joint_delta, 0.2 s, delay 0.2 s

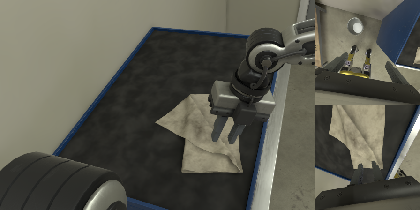R joints 35 116 -44 120 -69 57 -104, 328 -434 63, 28 13 -95, -88 -36 -31, 26. L joints 116 6 -83 92 -64 98 -91, 338 -48 200, 0 0 -100, 0 -100 0, 110. Torso joints 433. Camera 240 2 557, 35 -66 -66, -92 -37 -12

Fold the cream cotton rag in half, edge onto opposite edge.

R391308756366388748371503 L500499500499500500499500
